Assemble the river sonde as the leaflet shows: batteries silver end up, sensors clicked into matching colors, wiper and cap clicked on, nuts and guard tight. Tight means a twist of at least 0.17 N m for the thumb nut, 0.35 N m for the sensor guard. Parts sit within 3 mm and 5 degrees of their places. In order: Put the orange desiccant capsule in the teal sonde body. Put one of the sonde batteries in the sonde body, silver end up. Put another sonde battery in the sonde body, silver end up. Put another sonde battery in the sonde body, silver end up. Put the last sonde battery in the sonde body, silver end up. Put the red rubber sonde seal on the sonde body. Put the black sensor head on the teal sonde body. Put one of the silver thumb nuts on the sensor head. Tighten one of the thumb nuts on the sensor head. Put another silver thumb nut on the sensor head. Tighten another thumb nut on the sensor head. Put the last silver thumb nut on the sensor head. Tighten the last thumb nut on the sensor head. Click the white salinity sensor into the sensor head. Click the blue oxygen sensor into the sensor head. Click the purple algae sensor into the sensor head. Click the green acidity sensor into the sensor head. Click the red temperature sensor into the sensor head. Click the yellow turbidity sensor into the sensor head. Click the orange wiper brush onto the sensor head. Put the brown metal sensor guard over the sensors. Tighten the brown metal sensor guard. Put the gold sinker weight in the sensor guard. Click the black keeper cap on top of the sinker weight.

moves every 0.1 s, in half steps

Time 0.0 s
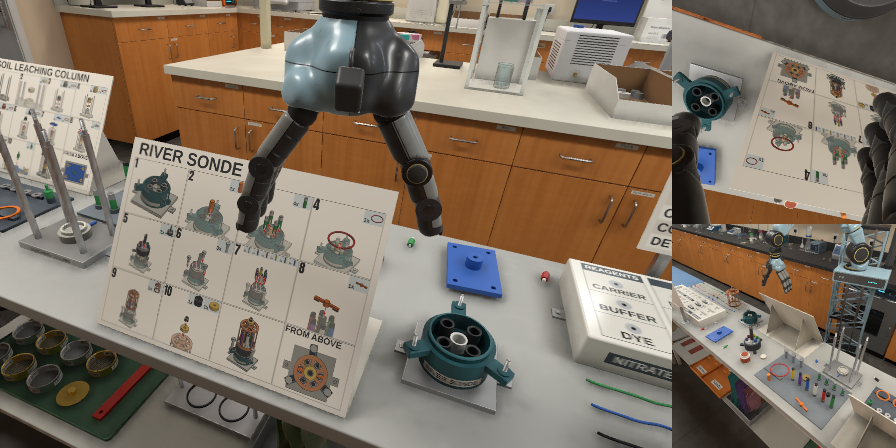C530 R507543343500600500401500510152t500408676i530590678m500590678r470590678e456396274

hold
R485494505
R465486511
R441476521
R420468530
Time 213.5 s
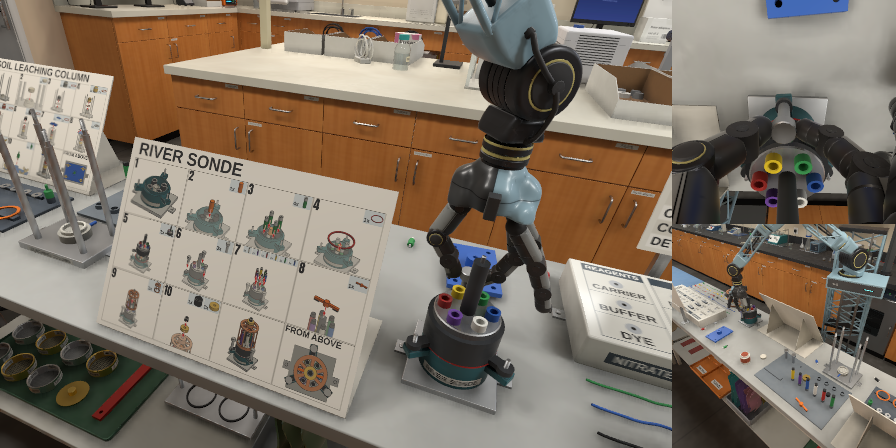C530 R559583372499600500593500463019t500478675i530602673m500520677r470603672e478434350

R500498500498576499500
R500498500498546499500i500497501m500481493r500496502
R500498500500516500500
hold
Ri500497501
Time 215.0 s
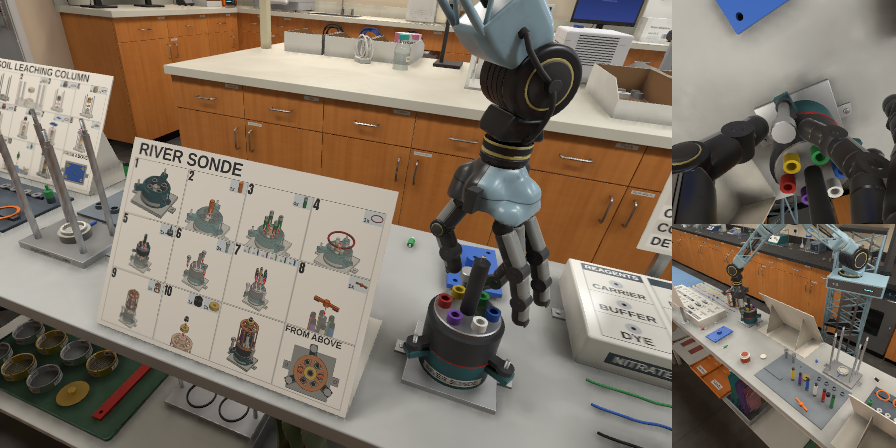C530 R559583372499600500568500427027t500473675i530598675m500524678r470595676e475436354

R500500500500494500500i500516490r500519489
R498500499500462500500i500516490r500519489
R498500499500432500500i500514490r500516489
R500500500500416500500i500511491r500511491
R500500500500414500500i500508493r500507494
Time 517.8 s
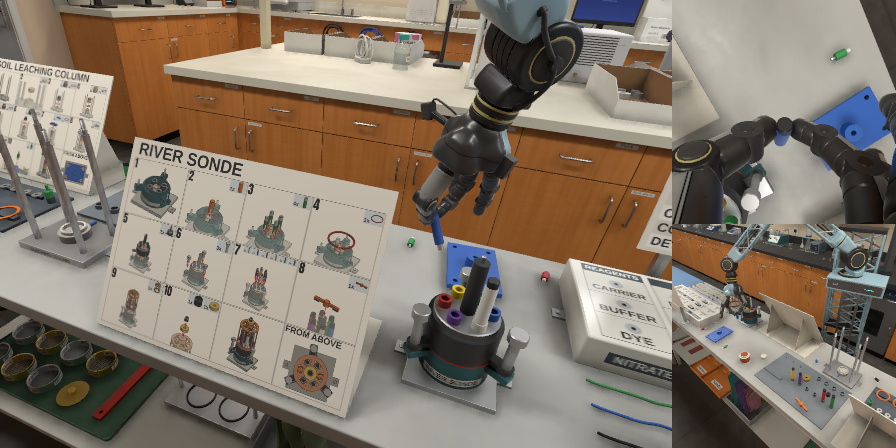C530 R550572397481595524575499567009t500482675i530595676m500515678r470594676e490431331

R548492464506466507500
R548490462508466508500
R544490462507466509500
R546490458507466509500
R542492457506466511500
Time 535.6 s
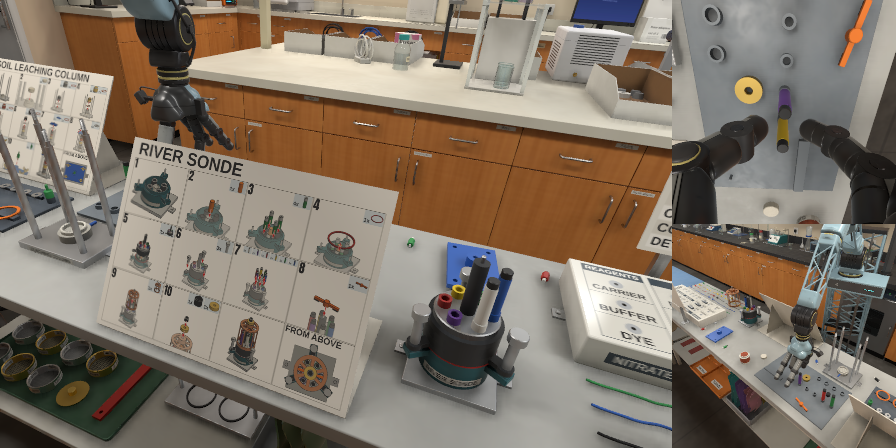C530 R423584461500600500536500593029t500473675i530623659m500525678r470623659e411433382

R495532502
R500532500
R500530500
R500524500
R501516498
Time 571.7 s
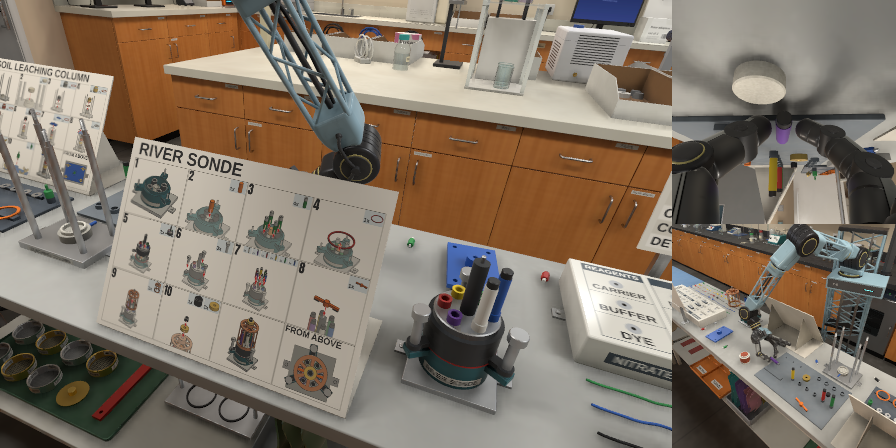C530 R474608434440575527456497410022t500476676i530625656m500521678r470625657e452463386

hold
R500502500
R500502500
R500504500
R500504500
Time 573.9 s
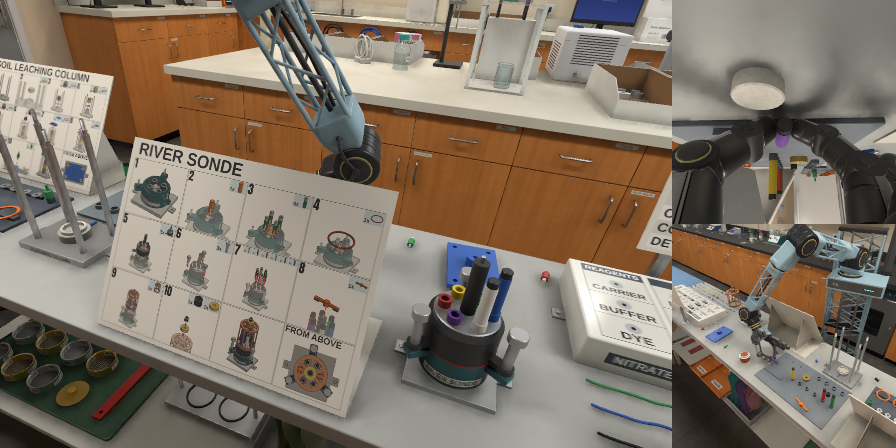C530 R474609433440576526456496410010t500482675i530612666m500516677r470607671e452464386

R499494502t500513494i500492505m500480491
R500488500t500514494i500492505m500478490r500496502
R500486500t500515494i500492505m500477490
R500484500t500513495i500492505m500480491r500495503
R500484500t500507497i500491504m500488495r500495503
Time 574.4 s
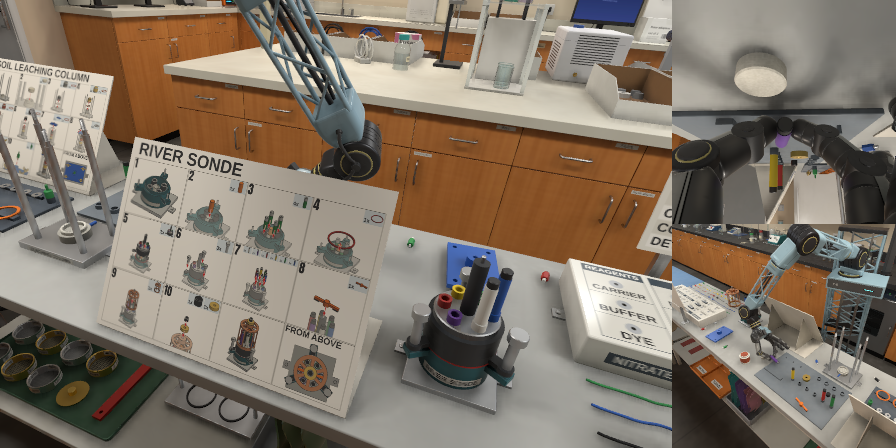C530 R474606434440576527456497410010t500482675i530601674m500516677r470601674e452462386

R501488498t500505498i500493503m500491496r500496502
R501492498i500495502r500498500
R500494500t500506498r500499500
Rr500498501
Rm500490497r500496501
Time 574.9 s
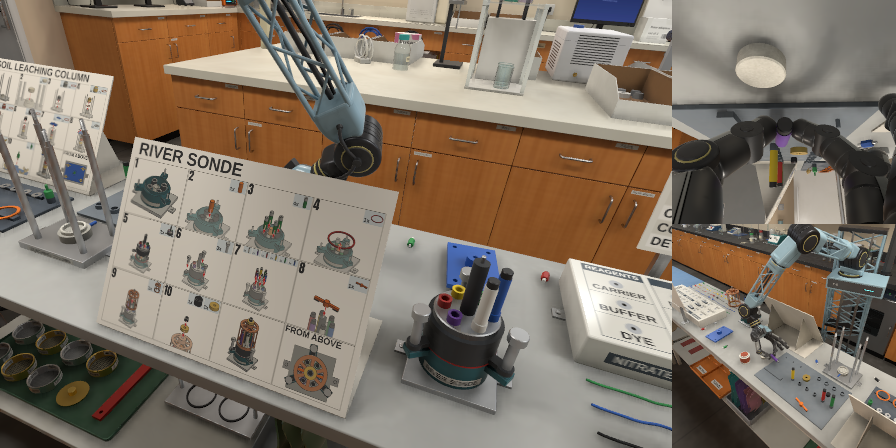C530 R474604434440576527456497410011t500482675i530594676m500516677r470598675e451460385

hold
hold
hold
hold
R503490499499500497500
R506476496496500494500
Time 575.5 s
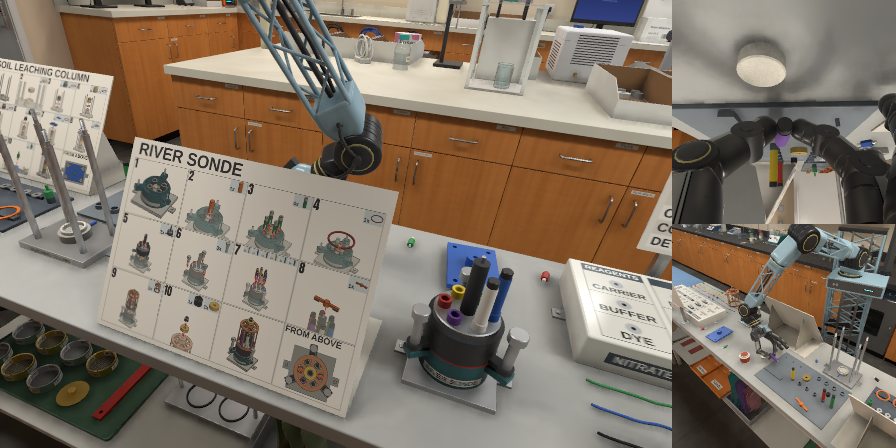C530 R474603433441576526456497410011t500482675i530594676m500516677r470594676e451459385

R509460493496500490500
R515454491495500487500e460454498
R524452488491498481500e452454500
R531456487488496476500e449458498
R534460486489494474500t500508497m500487495r500501500
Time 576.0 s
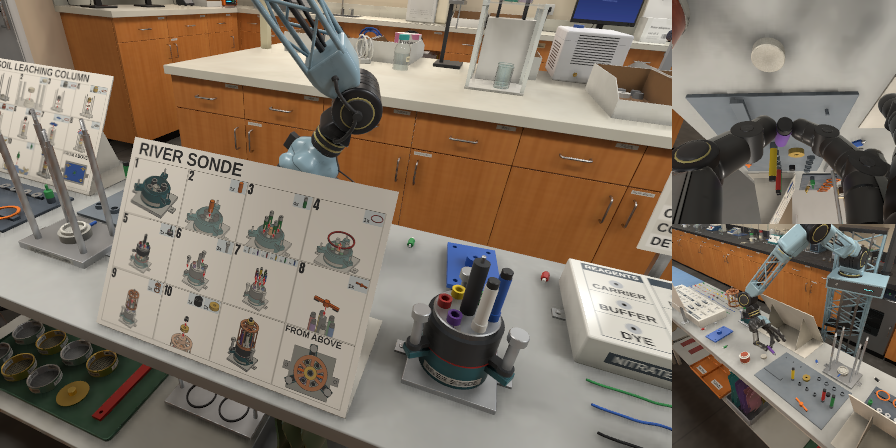C530 R481592430454587520457498410011t500482675i530594676m500516677r470594676e441448384

R535466484487494473500t500510497m500485494
R538468486488494471500t500511496m500482493
R539468484488492471500t500513495m500480491
R544466482488492471500t500514494m500478489
R550466479488492471500t500515494m500477489
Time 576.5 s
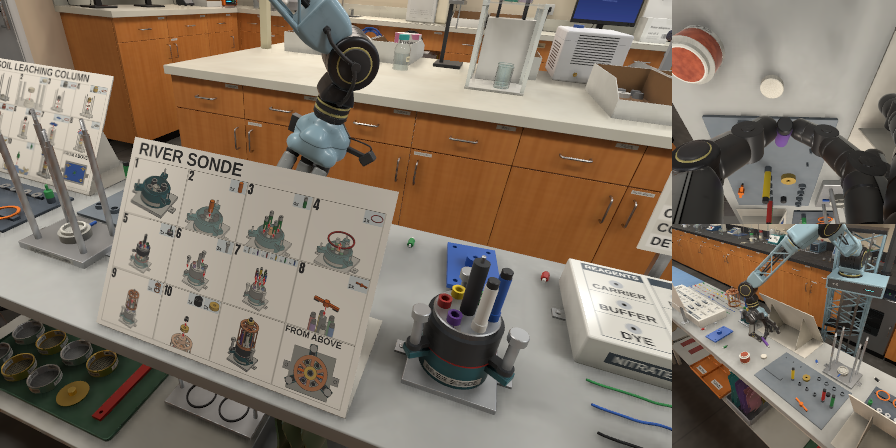C530 R492583426476597509462499407010t500482675i530594676m500515677r470595676e429441384

R556468475489490474500
R559470473491490475500
R564472472494490478500
R564472470494490482500e496498500
R566474471495490485500e504502502
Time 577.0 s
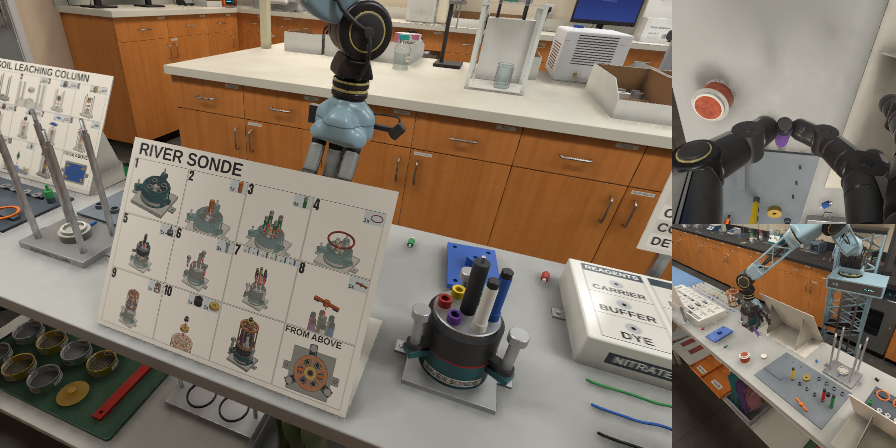C530 R508575418494600502471500404010t500482675i530594676m500515677r470595676e425439384

R564478470495490487500
R566478471496490488500
R566478471496490488500
R566476471496490488500
R564478470497490486500
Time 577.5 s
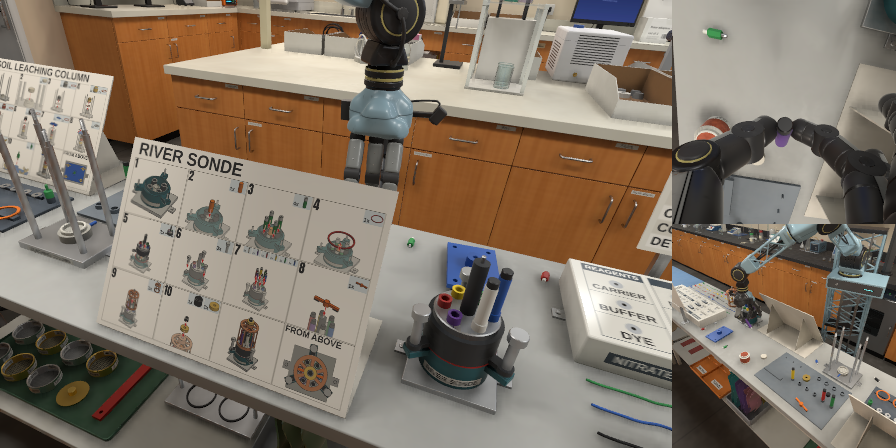C530 R526570411505600498480499402010t500482675i530594676m500515677r470595676e429439383

R563478468497490486500
R560476464497488486500
R557474463497488486500
R554474459499488487500
R551472456499488487500
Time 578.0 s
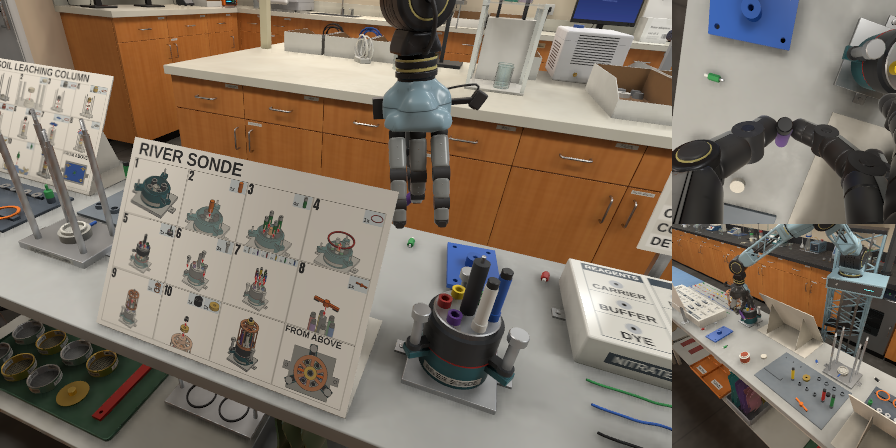C530 R540564402515599498489499401010t500482675i530594676m500515677r470595676e433436379

R549470455497488486500
R544470456498488484500
R542472452500488485500
R539468449500488485500
R536468446500488485500
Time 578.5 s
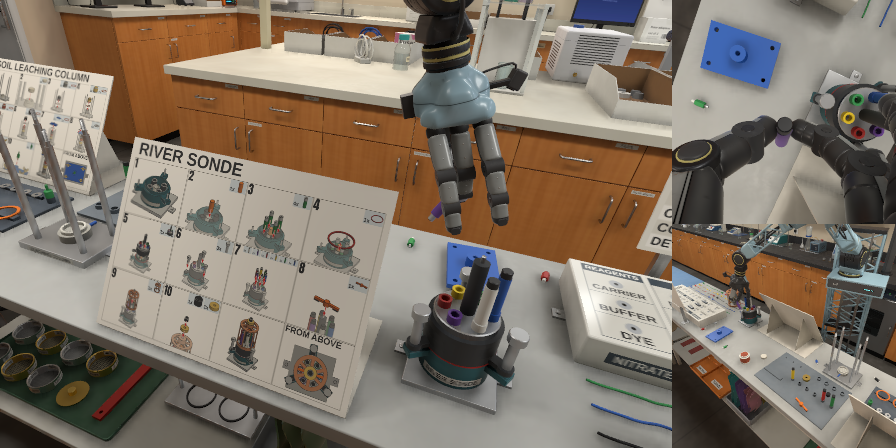C530 R552556390528596499501499400009t500482675i530594676m500515677r470595676e436428373

R529470447499486482500
R524472443499488482500
R512474440500488480500
R500476437502488479500
R487482438503490477500
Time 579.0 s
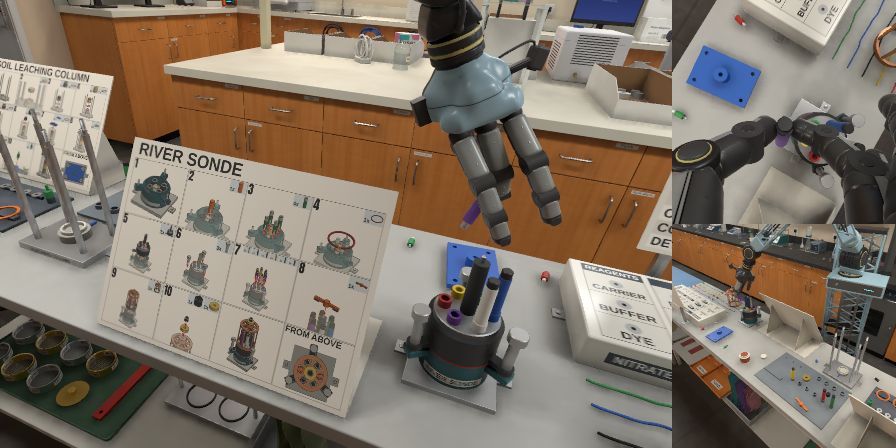C530 R557549373545589505514499401009t500482675i530594676m500515677r470595676e437415361

R479486441503492477500
R474492452502494479500
R476494460501496483500
R477498462502496486500
R476498464502496486500
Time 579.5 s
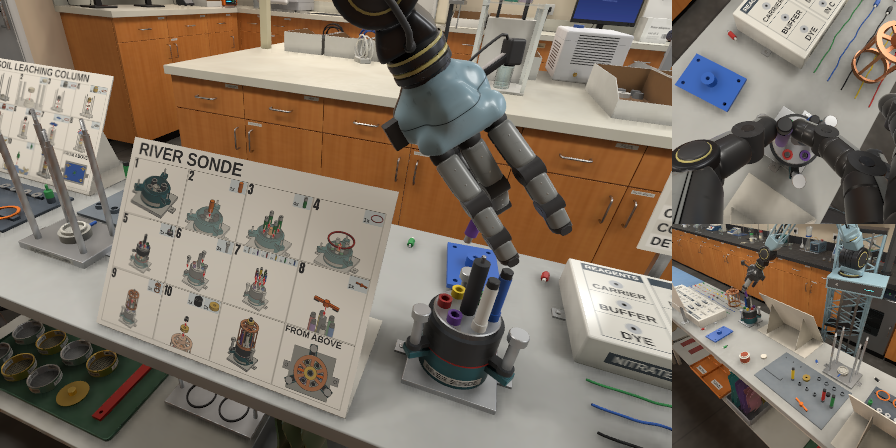C530 R552547363558581509518497402009t500482675i530594676m500515677r470595676e440401340

R476494460502496484500e526468422
R475500461502496484500e525478435
R479510463504496484500e530488448
R484520465504498486500e534500466
R489526469503498488500e535508484
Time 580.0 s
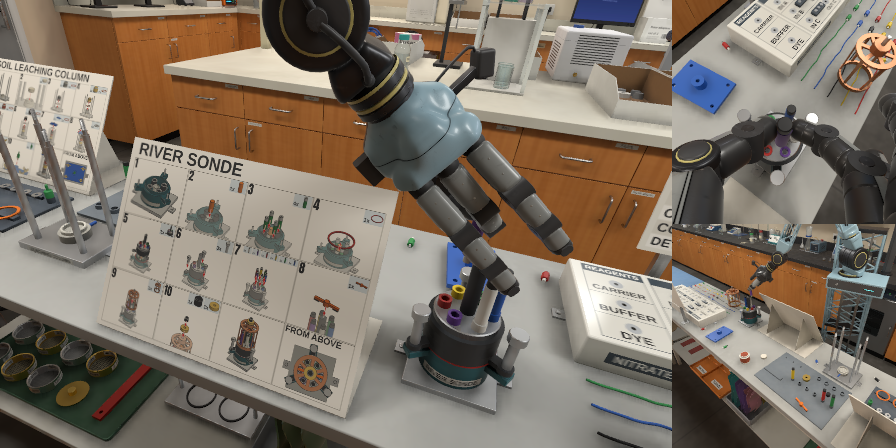C530 R547548353569571512521497402009t500483675i530594676m500515677r470595676e448397325

R492530477501500492500
R495532485502500494500t500513495m500479491r500499500
R497532492t500508497m500487495r500498501
R497530497t500505498m500491497
R500524500
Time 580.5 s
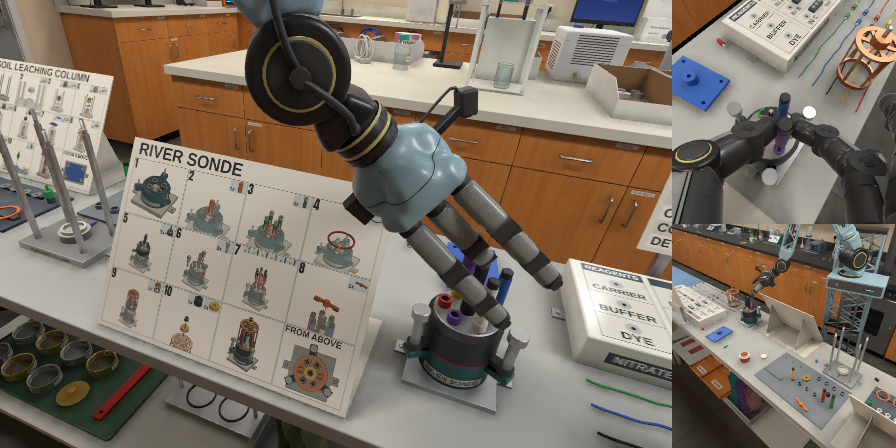C530 R545556349572568513521497402010t500482675i530594676m500516678r470593677e455401326

R500518500t500506498r500501500
R500510500
R498504499
R498502499
hold
hold
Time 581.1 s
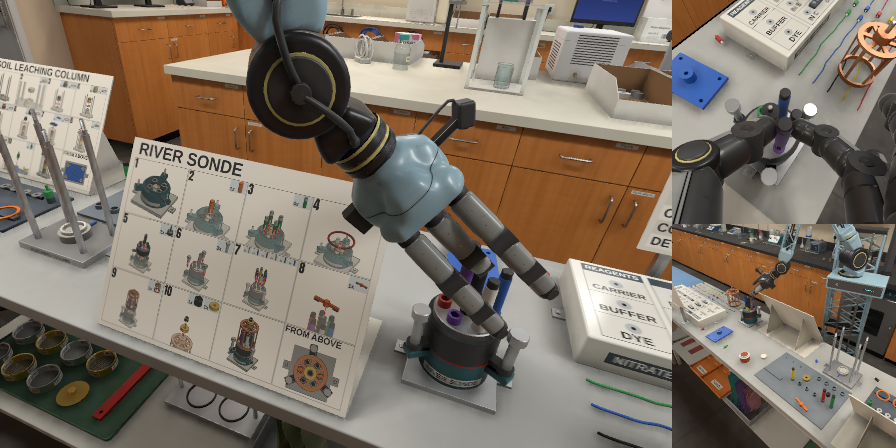C530 R545559349572568513521497402011t500482675i530594676m500516678r470595676e458403328

R500502500
R500506500
R500510500
R499510502
R499510502
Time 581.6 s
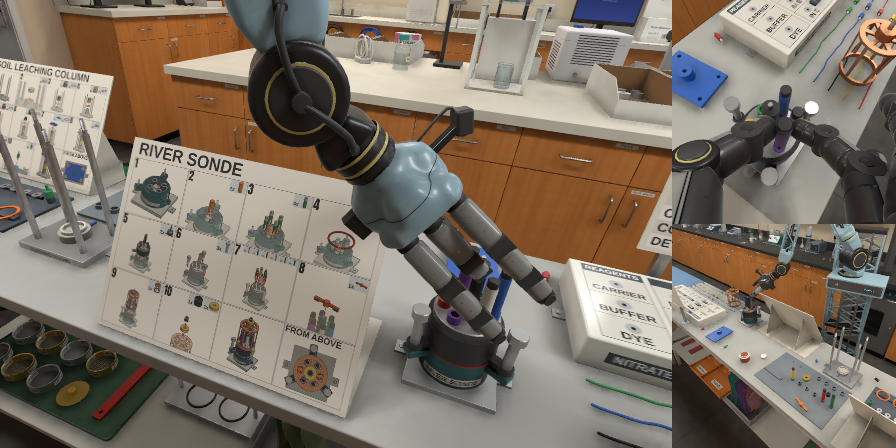C530 R545561349572568513521497402011t500482675i530594676m500516678r470595676e459404329

R500510500
R501510498
R500510500
R498510499
R500510500
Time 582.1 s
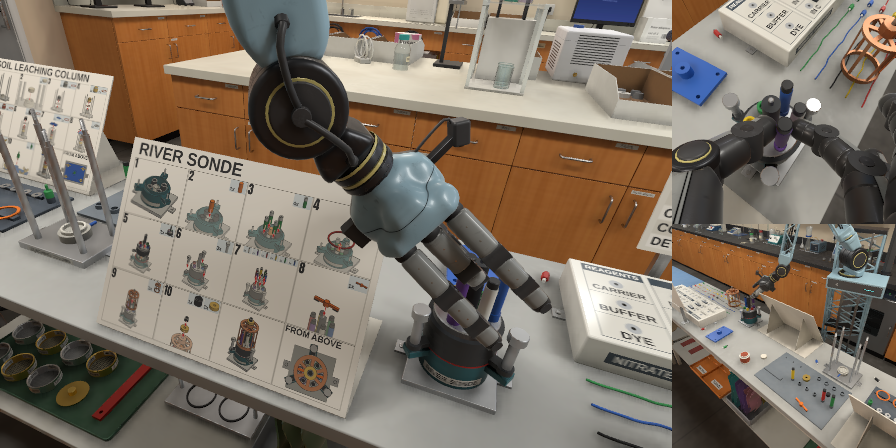C530 R545564349572568513521497402011t500482675i530594676m500516678r470595676e461406330

R501510498
R501510498
R500508500
hold
hold
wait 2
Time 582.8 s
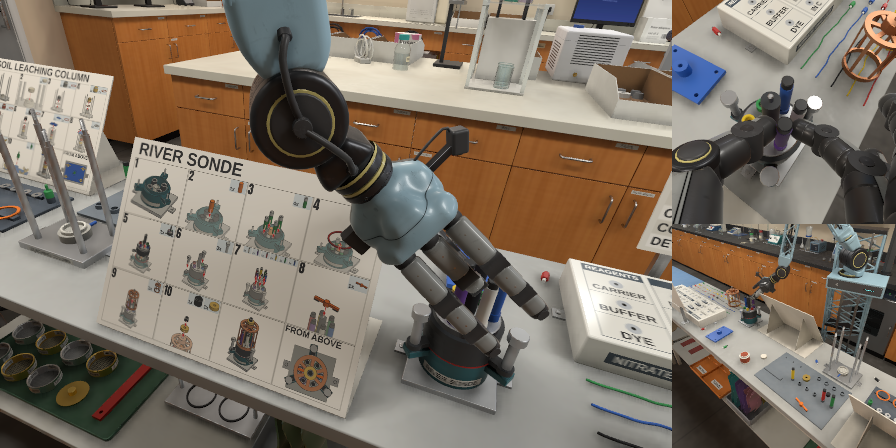C530 R545565349572568513521497402011t500482675i530594676m500516678r470595676e463408331

R500504500
R503506499
R503508499
R500506500
R498508499
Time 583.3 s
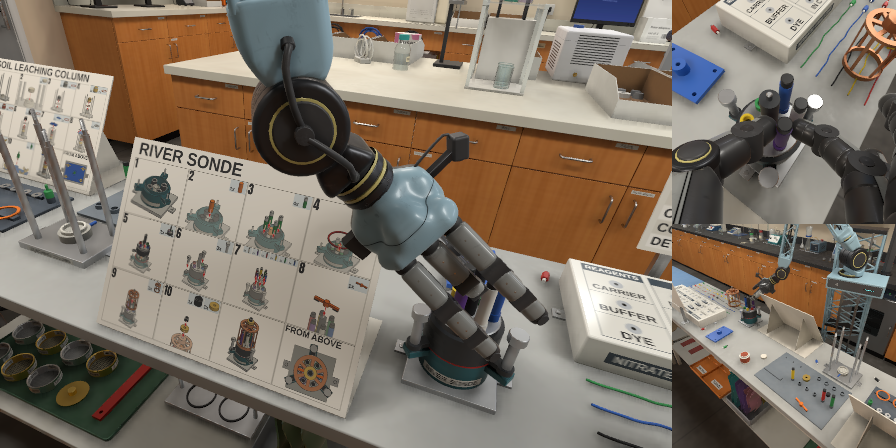C530 R546567349572568513521497402011t500482675i530594676m500516678r470595676e464409331

R498508499
R500508500
R499506502
hold
hold
R500500500
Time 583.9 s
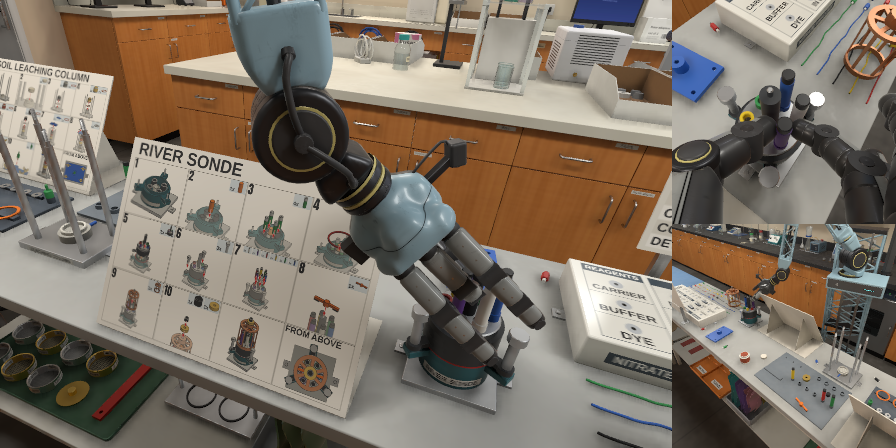C530 R546569349572568513521497402011t500482675i530594676m500516678r470595676e466410332

hold
Rt500510496i500501500m500485494
R500502500m500484493
R500504500t500511496m500483493
R500504500i500499500
R500504500
R498504499
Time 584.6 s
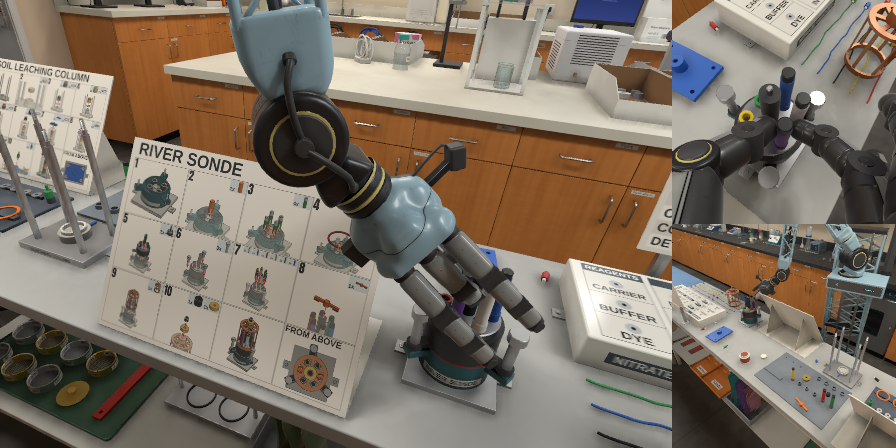C530 R546570349572568513521497402010t500482675i530594676m500515677r470595676e466411333

R498504499
R500506500t500514495m500479491
R500506500t500516493m500475488
R500508500t500519492m500472486
Rt500521490m500468483
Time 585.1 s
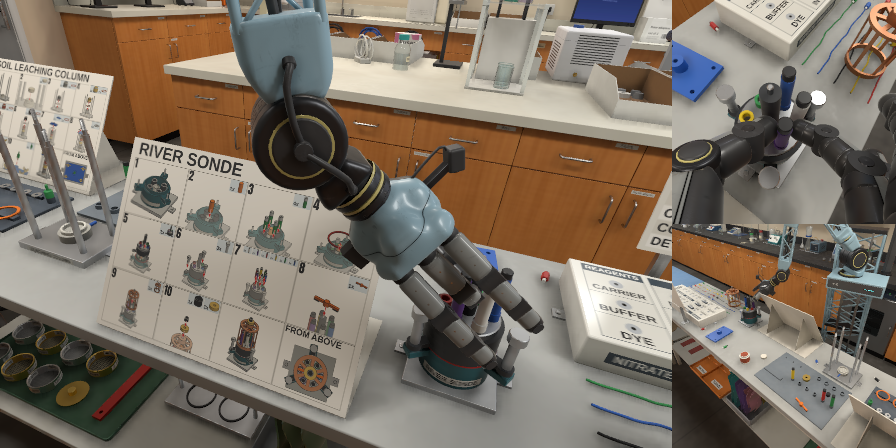C530 R546570349572568513521497402009t500483675i530594676m500515677r470595676e467411333

R498510499t500523489m500465481
R500500500t500524489m500464480
hold
R500500500500500500500
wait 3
R501500498t500518492i500496502m500471486r500496501
R499498497t500513495i500493503m500479491r500494502
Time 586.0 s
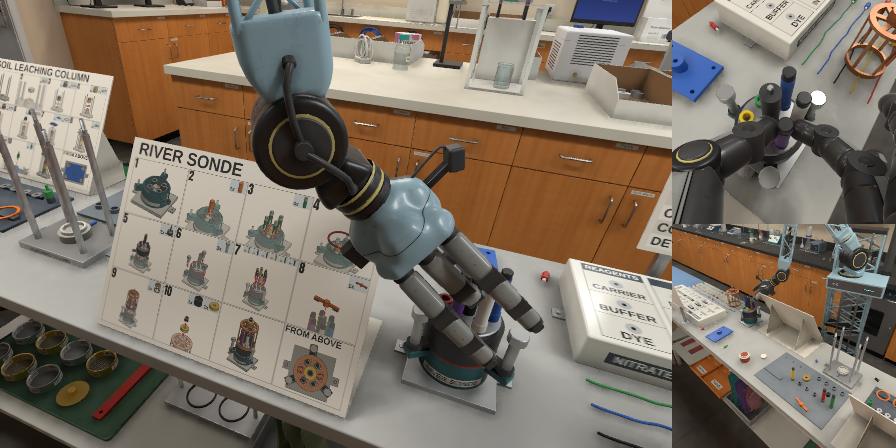C530 R546570349572568513521497402009t500483675i530593677m500515677r470593677e467411333

Rt500511496i500496502m500481492r500496501
Rt500514494i500501500m500477490r500501500
R500498500t500517492i500504498m500474487r500503499
Rt500520491m500470485r500503499
Rt500519492m500471486
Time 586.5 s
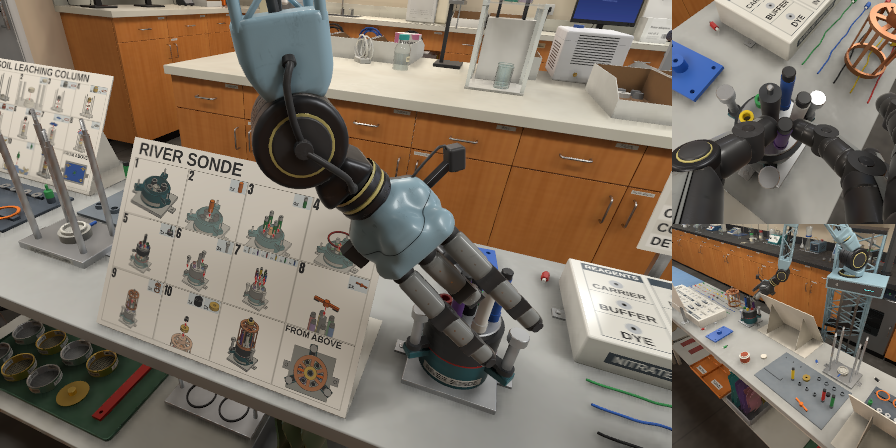C530 R546570349572568513521497402009t500483675i530593677m500515677r470593677e467411333

Rt500519491m500470485
Rt500522490i500501500m500467482r500502499
Rt500524488m500464479
Ri500501500
hold
R501496498
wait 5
R500498500t500513495m500481492
Rt500501500m500499500
R501500498t500499500m500501500
R501500498
Rt500500499m500500499
Rt500500499
Rt500498500m500502500
Rt500498500
hold
hold
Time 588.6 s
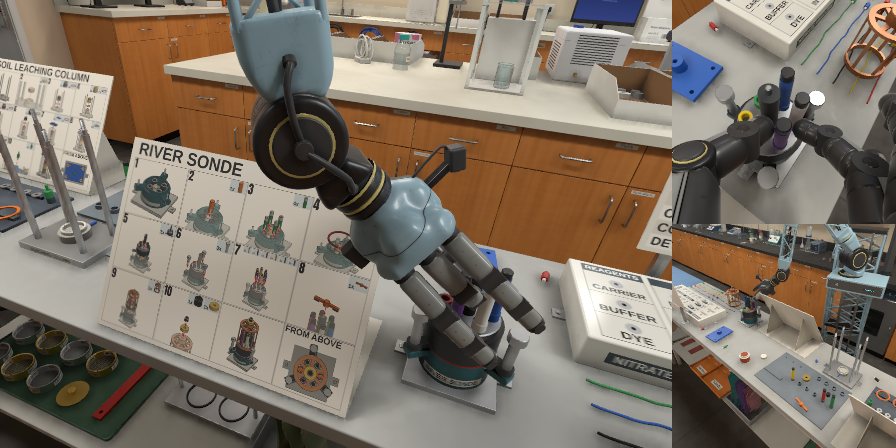C530 R546570349572568513521497402017t500478675i530594677m500519677r470594676e467411333

hold
Ri500513494m500501500r500513494
R499500502t500499500i500517491m500502500r500517491
R497500501i500516490r500519488
Ri500512491r500515489
Ri500513490r500513490
